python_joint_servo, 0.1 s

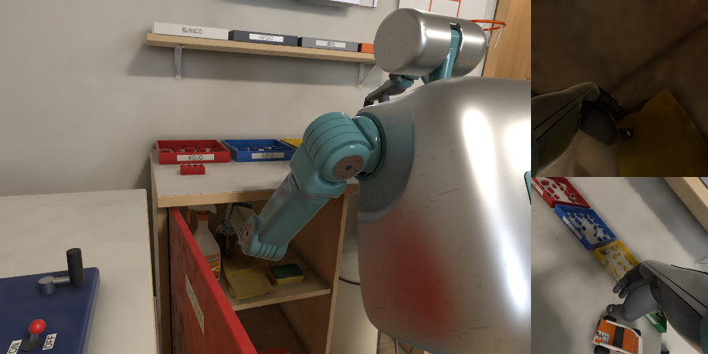R joints 121 29 -52 123 75 -115 72, 530 -100 898, 0 0 -100, 98 17 0, 24, tips 15 27 125, 21 66 125, 4 66 125. L joints 57 12 -13 59 2 -52 26, 733 295 422, 0 1 -100, -97 -26 0, 28, tips 15 -25 124, 21 -68 125, 4 -68 125. Torso joints 15. Camera -318 554 1013, 90 -34 -27, -34 -94 5
right.servo_j([2.106, 0.505, -0.907, 2.148, 1.315, -2.014, 1.265])
right.gripper.move(0.024)
right.move_thumb(0.015, 0.027, 0.125)
right.move_index(0.021, 0.066, 0.125)
right.move_middle(0.004, 0.066, 0.125)
left.servo_j([0.988, 0.213, -0.235, 1.036, 0.028, -0.911, 0.449])
left.gripper.move(0.028)
left.move_thumb(0.015, -0.025, 0.124)
left.move_index(0.021, -0.068, 0.125)
left.move_middle(0.004, -0.068, 0.125)
torso.move(0.015)

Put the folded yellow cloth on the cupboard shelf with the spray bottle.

right.move_thumb(0.015, 0.028, 0.124)
right.move_index(0.021, 0.066, 0.126)
right.move_middle(0.004, 0.067, 0.125)
left.servo_j([0.982, 0.213, -0.235, 1.036, 0.026, -0.905, 0.451])
left.gripper.move(0.020)
left.move_thumb(0.015, -0.030, 0.124)
left.move_index(0.021, -0.064, 0.125)
left.move_middle(0.004, -0.065, 0.125)
